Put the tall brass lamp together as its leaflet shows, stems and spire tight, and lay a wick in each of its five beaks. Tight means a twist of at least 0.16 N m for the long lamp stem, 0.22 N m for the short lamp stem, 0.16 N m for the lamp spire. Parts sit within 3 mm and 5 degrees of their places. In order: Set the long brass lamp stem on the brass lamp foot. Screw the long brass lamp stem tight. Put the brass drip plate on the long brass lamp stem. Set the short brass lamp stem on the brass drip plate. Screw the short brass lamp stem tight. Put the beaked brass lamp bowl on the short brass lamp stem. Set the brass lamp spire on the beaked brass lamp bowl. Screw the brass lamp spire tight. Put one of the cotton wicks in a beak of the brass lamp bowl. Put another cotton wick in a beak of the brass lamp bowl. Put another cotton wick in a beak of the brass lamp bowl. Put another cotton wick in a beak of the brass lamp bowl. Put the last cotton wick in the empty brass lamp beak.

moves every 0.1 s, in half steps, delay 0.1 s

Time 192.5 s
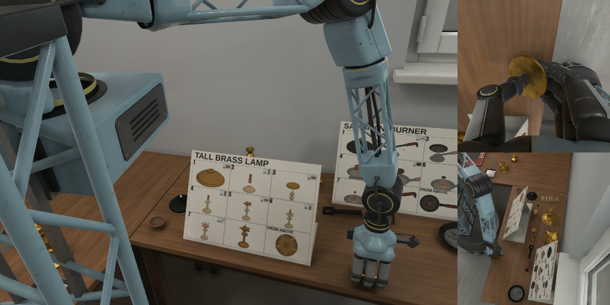C530 R579693405500600500468500405015t500481673i530511677m500519677r470510677e544514413

hold
hold
hold
Rt500499500i500505499m500507500r500505499
Rt500499500i500507501m500513503r500507501
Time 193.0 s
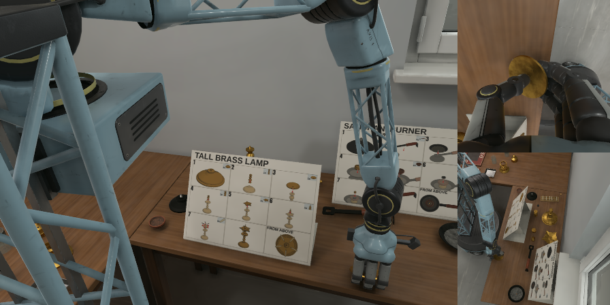C530 R579693404500600500468500405015t500481673i530511677m500519677r470511677e544513413

Rt500499500i500510502m500513503r500510502
Ri500512503m500513502r500512503
Rt500500501i500512503m500511501r500512503
Ri500511501m500510500r500512502
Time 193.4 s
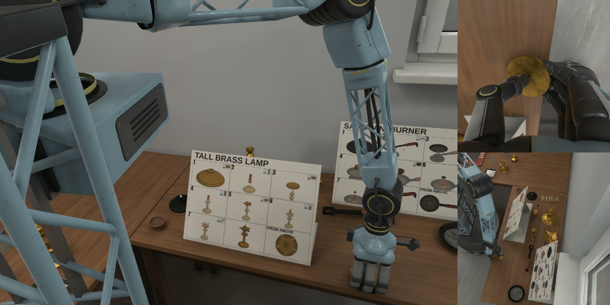C530 R578694404499600499468499405031t500481672i530525680m500535680r470524680e543514414

Ri500509500m500510500r500510501
Ri500506499m500509500r500507500
Ri500505498m500509499r500507499
Ri500505498m500509499r500507499
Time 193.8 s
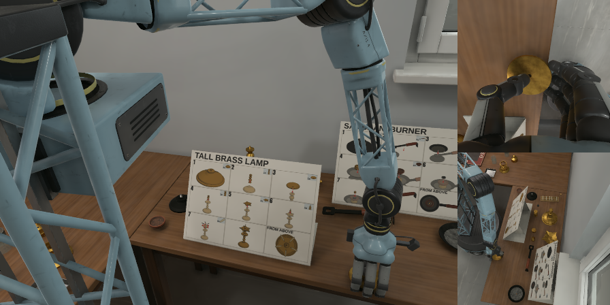C530 R578694404499600499468498405043t500481673i530536680m500547680r470536681e543515415

Ri500507499m500509499r500508499
Ri500511501m500509499r500510500
R500498500i500513501m500509499r500510500
R500494500i500512500m500506499r500510500
